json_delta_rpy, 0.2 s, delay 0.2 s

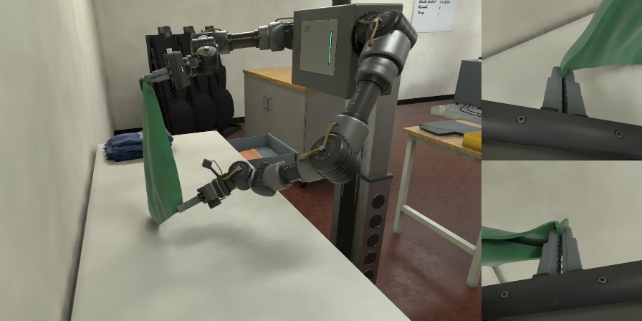R 682 -104 1303, 97 12 -21, 21 3 98, 4. L 650 111 939, 89 -15 -42, -35 -82 -45, 3. Base. Camera 787 1028 1446, -32 -88 -36, -94 35 -2

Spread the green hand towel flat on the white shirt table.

{"right": {"position": {"x": -2.7, "y": -15.1, "z": -9.3}, "rotation": {"roll": -0.4, "pitch": 1.2, "yaw": 3.3}, "grip": 0.00}, "left": {"position": {"x": 1.1, "y": 14.1, "z": 14.8}, "rotation": {"roll": 4.3, "pitch": -0.3, "yaw": -2.4}, "grip": 0.00}}
